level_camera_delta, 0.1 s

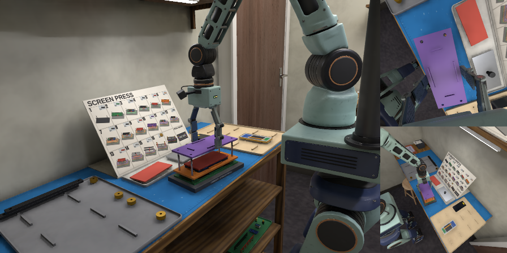R 37 305 881, 0 100 0, -69 0 72, 95. Base. Camera 430, -1 28 96, 100 5 0

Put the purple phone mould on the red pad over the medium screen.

R500504500500500500485
